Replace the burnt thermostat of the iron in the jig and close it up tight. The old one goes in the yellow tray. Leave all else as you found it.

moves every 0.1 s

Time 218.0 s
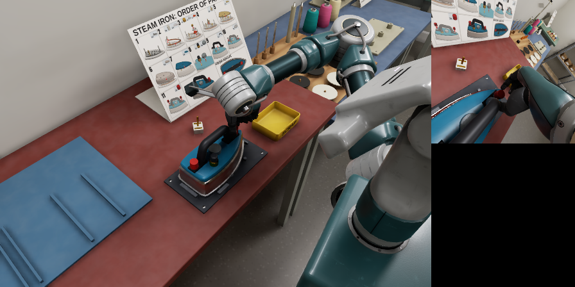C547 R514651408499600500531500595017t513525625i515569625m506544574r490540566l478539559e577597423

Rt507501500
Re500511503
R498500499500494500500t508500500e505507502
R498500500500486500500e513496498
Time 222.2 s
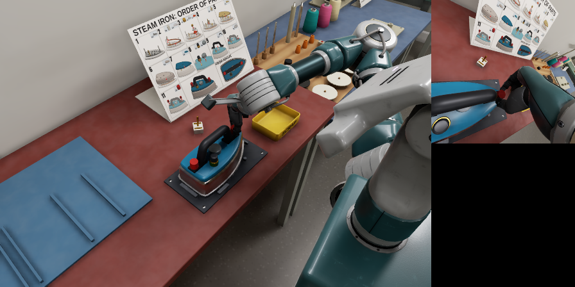C547 R513651408500600500478500597007t515531624i515561625m507545563r489543556l478542551e592600423

R500499499500485500500
R500499499500484500500
R500499499500484500500
R500499499500485500500
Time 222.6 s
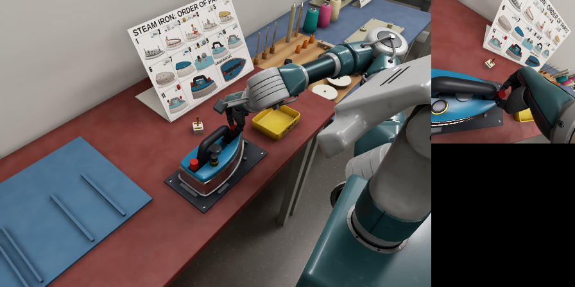C547 R513651408500600500456500590007t515531624i515561625m507545563r489543556l478542551e599604422

R501499499500485501500
R501500499500485501500
R500500499500485500500
R500499499500484500500
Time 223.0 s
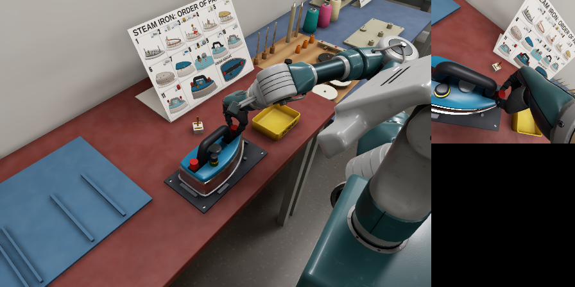C547 R513651408500600500436500577007t516531624i515561625m507545563r489543556l478542551e606608420

R500499499500484500500
R500499499500485500500
R500499499500485500500
R501499499500485501500
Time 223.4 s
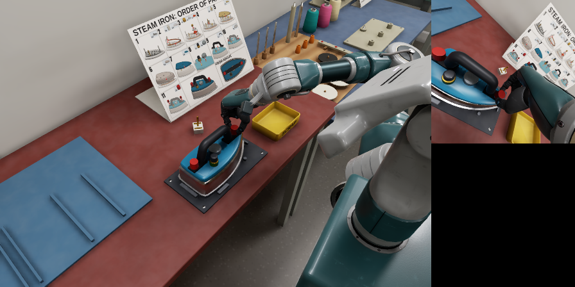C547 R513651408501600500420500560007t516531624i515561625m507545563r489543556l478542551e612612418

R501499499501485501500
R500499499501485500500
R500499499500487500500
R500499499500492500500
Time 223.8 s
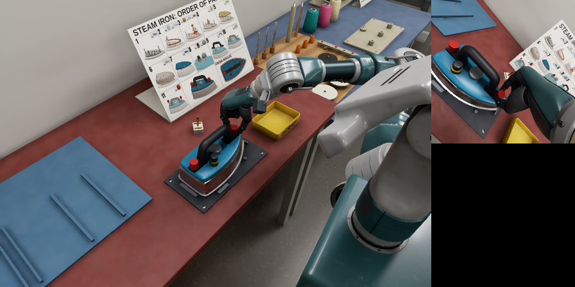C547 R513651408500600501409500542007t516531624i515561625m507545563r489543556l478542551e615614417

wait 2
Rt499507498i501493498
Rt499503499i500497499
Rt500499500i500501500
Rt500499500
Rt500499500i500502500
Rt500498500i500502500
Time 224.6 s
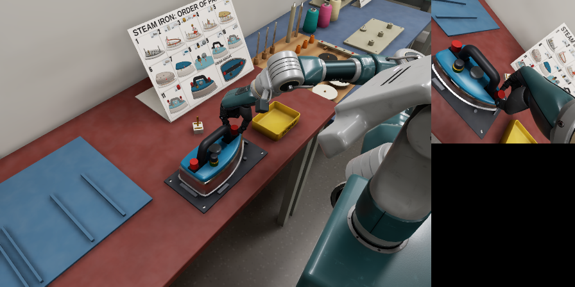C547 R513650408500600501408500539010t516529624i515563625m507545563r489543556l478542551e616614417

Rt500496500i500504500
hold
Ri500503500m500499505r500498504l500499504
Rt499499500m500499506r500499504l500499503
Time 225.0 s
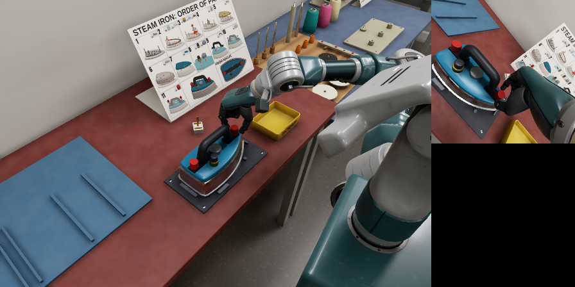C547 R513650408500600501408500539015t516526624i515567625m507544565r490541558l478541553e616614417

Rt499499500m500500506r500498507l501498505
Ri500501500m500500502l500500503
Rm500500502r500499505l500500503
Rm500500502l500500502
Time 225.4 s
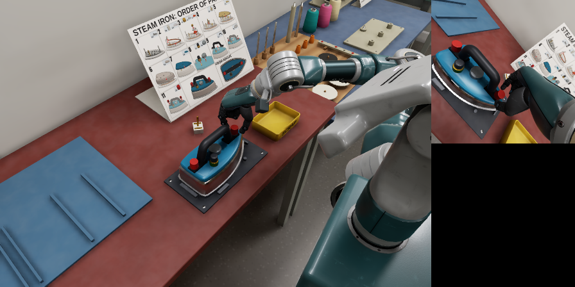C547 R513650408500600501408500539016t515525624i515569625m507544570r490540565l478540557e616614417

hold
Rm500500502l500500501
Rm500500502l500500501
Rm500500502
Rm500500502l501499501
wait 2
R500500498500509500500
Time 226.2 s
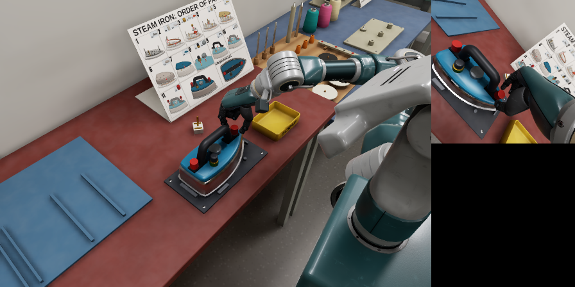C547 R513650408500600501409500541016t515525624i515569625m507544573r490540566l479539559e616614417

R500500498500522500500
R500499498500529500500
R499499498500531500500
R499499498500531500500
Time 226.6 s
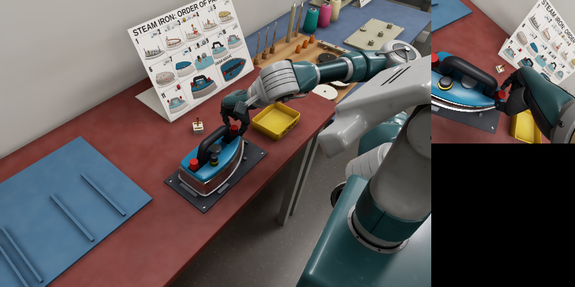C547 R513651408500600500434500575016t515525624i515569625m507544574r490540566l479539559e608610420

R499499498500531500500
R500500499500531500500
R500500499500531500500
R500499499500530499500
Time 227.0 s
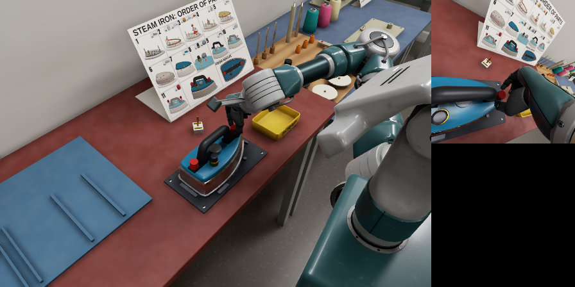C547 R513651408499600500474500597016t515525624i515569625m507544574r490540566l479539559e594604423

R500499498501521499500
R500500498501509500500
R501500498500502500500
hold
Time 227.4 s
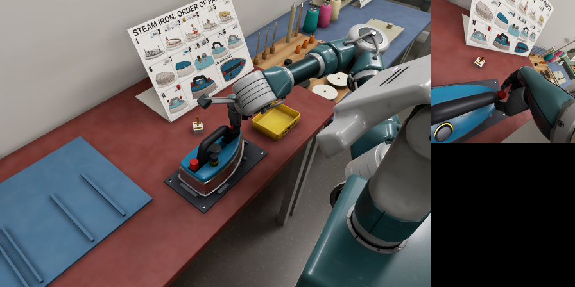C547 R513651408500600500488500599016t515525624i515569625m507544574r490540566l479539559e588602424

hold
R500499499
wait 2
Rt500501500
Rt500505500i500496500
hold
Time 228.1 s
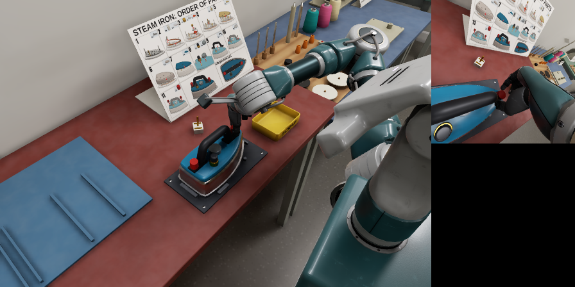C547 R513651408500600500488500599013t516528624i515567625m507544574r490540566l479539559e588602424

Rt500504500i500496500
Rt500504500i500496500
Rt500499500i500496500
Ri500496500
Rt500501500i500499500
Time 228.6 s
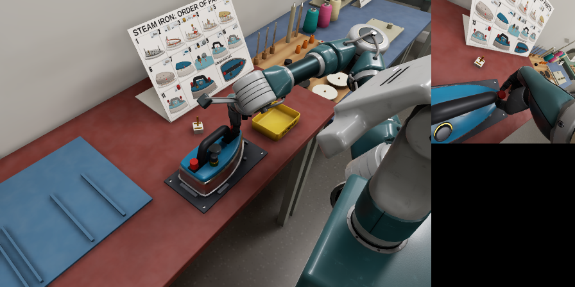C547 R513650408500600500488500599009t515529625i515562626m507544574r490540566l479539559e588602424

Rt500506499i500496499
Rt500510497i501492497m500500497r500500497l500500498
Rl501500497
Rt500509498i501492498m500500497
Rt501509498m500500497r500500497l501501497
Rm500500497
Rm500500497r500500497l500500498
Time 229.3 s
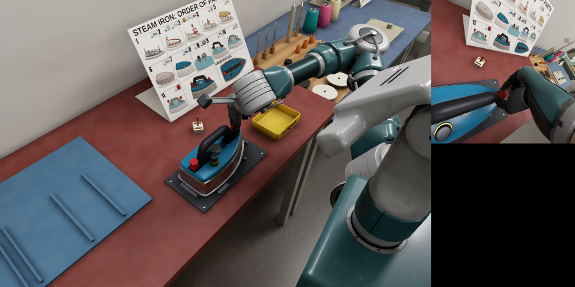C547 R513651408500600500488500599007t515531624i515561625m507544569r490540561l479540555e588602424

Rm500500497r500501497l500500498
hold
Rm500500497r500501498l500501498
hold
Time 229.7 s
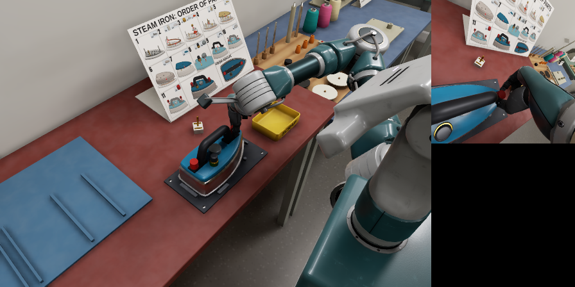C547 R513651408500600500488500599007t515531624i515561625m507544565r490541558l479540553e588602424

Rm500501498r500501498
hold
Rm500501499r500501499l500501499
hold
hold
Rr500501499
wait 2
R501499498500496500500
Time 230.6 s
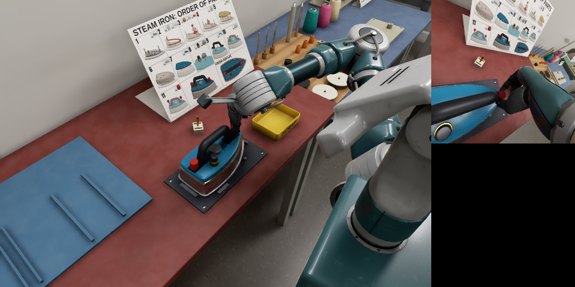C547 R513651408500600500488500599007t515531624i515561625m507545563r490543556l478541551e588602424

R501499498500485500500
R501500499500474500500
R500499499500470500500
R500499498500469500500
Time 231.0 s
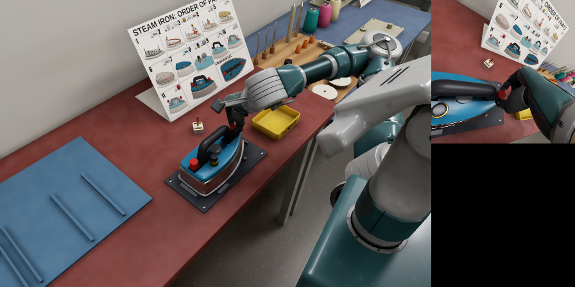C547 R513650408500600500457500590007t517531624i515562625m507545563r490543556l478541551e598606423

R500500498501469500500
R500500498501469500500t498508498
R500499499500469500500
R501499499499469501500
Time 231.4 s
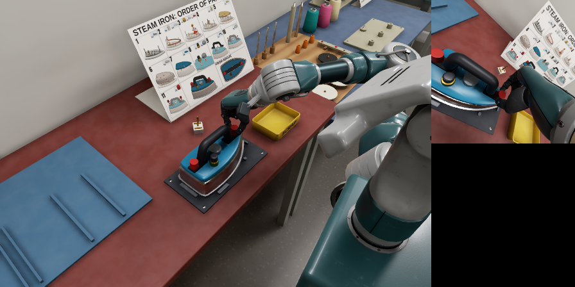C547 R513650408501600501421500561007t516531624i515562625m507545563r490543556l478541551e610612419

R501500499500473501500
R500500499500484500500
R500499499500495500500
hold
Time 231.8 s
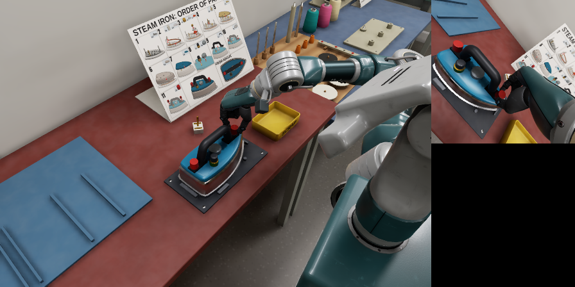C547 R513650408500600501408500539007t516532624i515562625m507545563r490543556l478541551e615615417

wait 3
R500499498
R500498498
hold
hold
R500497499
hold
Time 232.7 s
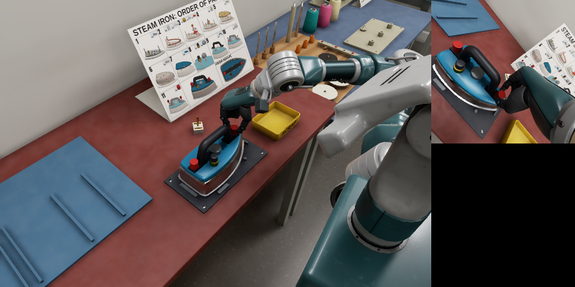C547 R513650408500600501408500539007t516531624i515562626m507545563r490543556l478541551e615615417

R500500498
hold
hold
hold
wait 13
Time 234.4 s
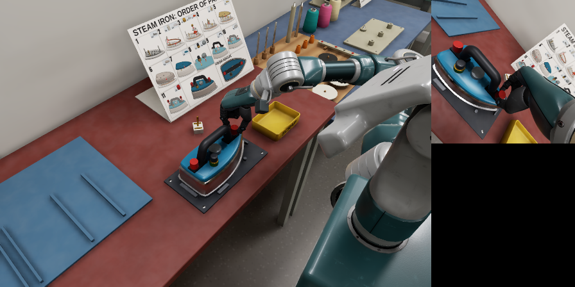C547 R513650408500600501408500539008t515531625i515563626m507545563r490543556l478541551e615615417

Rt500506499i501495499
Rt500501500i500499500
Rt500499500i500501500
Rt500498500i500501500
Rt500498500i500502500
Rt500498500i500502500
Rt500496500i500505500m500500502r500499502l500499501
Rm500498506r500497503l501497503
Rm499500506r500498506l501498505
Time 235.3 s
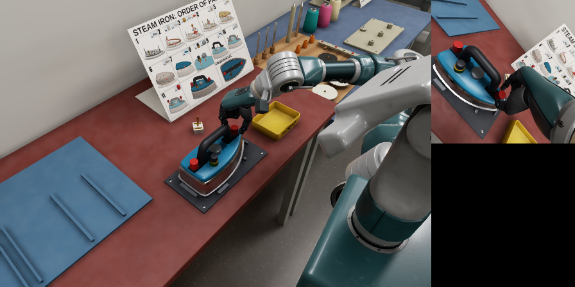C547 R513650408500600501408500539015t515526625i515568626m507545566r490541558l478540552e615615417

Rm499500506r500499504
Rm500500505l500500502
Rm500499504r500500502l500501503
Rm500499503
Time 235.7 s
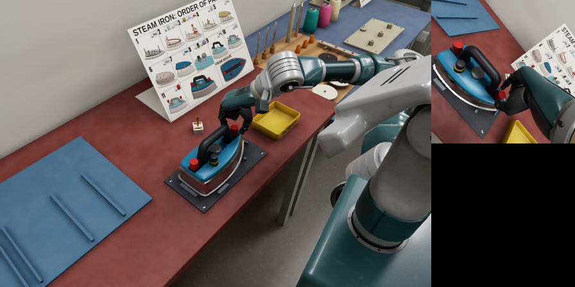C547 R513650408500600501408500539016t515525625i515569626m506544573r490540562l479539556e615615417

Rr500500502l500500502
Rr500500502l500500501
Rr500500502
Rr500500502l500500501
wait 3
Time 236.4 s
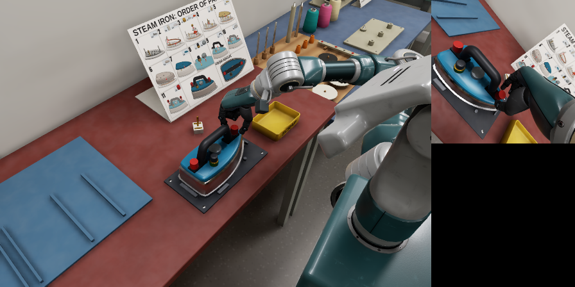C547 R513650408500600501408500539016t515525625i515569626m506543574r490540566l478539559e615615417

R500500499500503500500
R500500499500512500500
R500499499500519500500
R500499499500523500500
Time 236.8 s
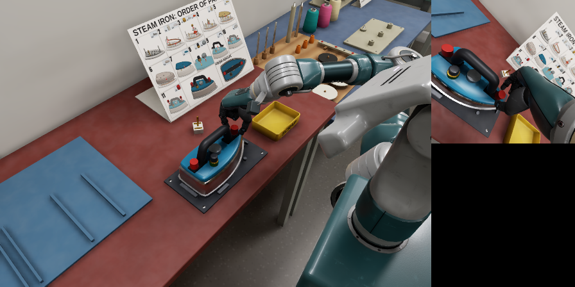C547 R513650408500600500418500557016t515525625i515569626m506543574r490540566l478539559e613614418

R500500499500523500500
R500500498500523500500
R501499499501523500500
R501499499501523500500
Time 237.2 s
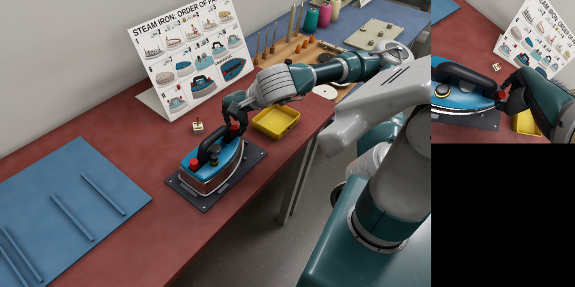C547 R513650408500600501442499582016t515525625i515569626m506543574r490540566l478539559e605611421

R500499498500523500500
R500499499500523500500
R500499499500523499500
R500500499500523499500
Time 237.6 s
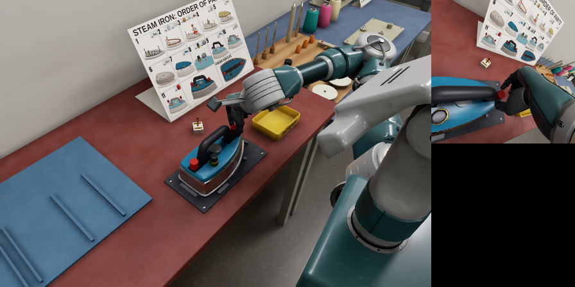C547 R513650408500600500473500596016t515525625i515569626m506543574r490540566l478539559e594607424

R500500498500520500500
R500499498500512500500
hold
hold
hold
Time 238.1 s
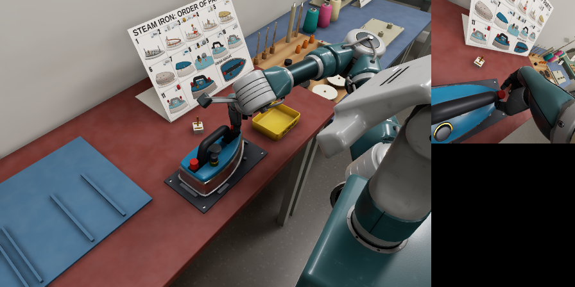C547 R513650408500600500488500599016t515525625i515569626m506543574r490540566l478539559e587606425

R500500499
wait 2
Rt500502500i500497500
Rt500506500i500493500
Ri500493500
Rt500505500i501492500
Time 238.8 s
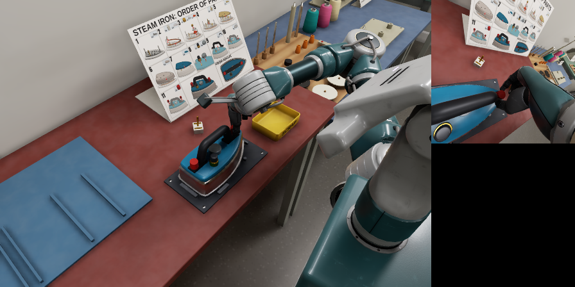C547 R513650408500600500488500599009t515529625i515563626m506543574r490540566l478539559e587606425

Rt500500499
Rt500505499i501493498m500500499
Rt501510497i501490496m500500497r500500497l500500498
Rt501508498i501492497l501500497
Rt500506499i500495498m500500497r500500497
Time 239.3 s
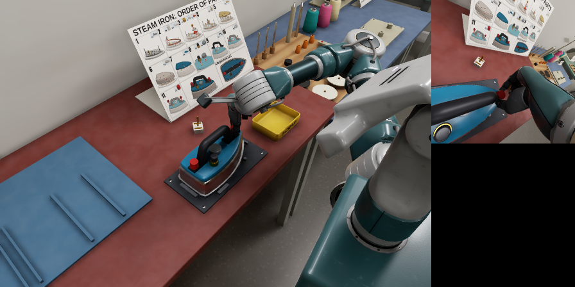C547 R513650408500600500488500599007t515530624i516561626m506543572r490540564l479540558e587606425

Rt500505499m500500497r500500497l500500498
Rm500500497l500500498
Rm500500497r500501498l500501498
hold
hold
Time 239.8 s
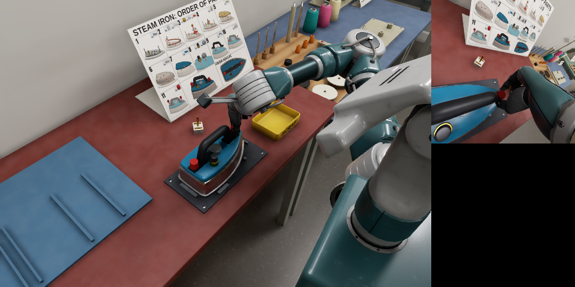C547 R513651408500600500488500599008t515530624i515562626m507544567r490541560l479541554e587606425

Rt501506498i501493498
Rr500501499
Rl500500499
Rm500501499
hold
Rt500507499i501492498
Rm500500499r499500499
hold
Rt501507498l500500499
Rm500500499r500501499
hold
Rt501508498
Ri502491497m500500499l500501499
R500499498500491500500r500500499
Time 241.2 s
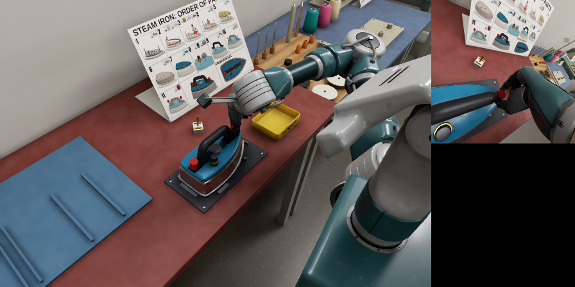C547 R513650408500600500488500599008t515530624i516562626m507545565r490542558l478541552e587606425

R500499498500478500500
R501499499500471500500
R501499498501469500500m500500499
R500499498501469500500t499509498i501491498
